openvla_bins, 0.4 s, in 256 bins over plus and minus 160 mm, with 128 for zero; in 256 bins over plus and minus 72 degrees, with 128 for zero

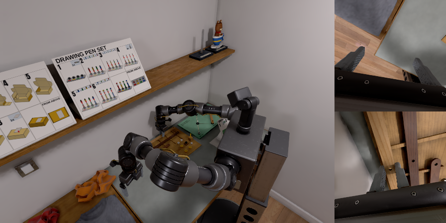R -46 201 1665, 4 80 59, 67 42 -61, 22. L -165 357 942, 4 80 59, 49 -53 69, 110. Base. Camera 1201, -4 -80 -59

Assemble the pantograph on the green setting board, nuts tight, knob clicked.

152 100 111 128 127 127 0 128 128 128 128 128 128 255 128 128 128
